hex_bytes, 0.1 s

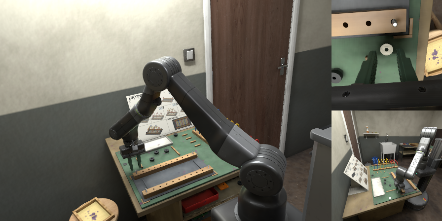R -213 647 934, 0 100 0, -90 0 -43, 30. Base. Camera 690, -4 37 93, 99 10 0

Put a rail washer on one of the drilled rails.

803802818800800800BB3800800800
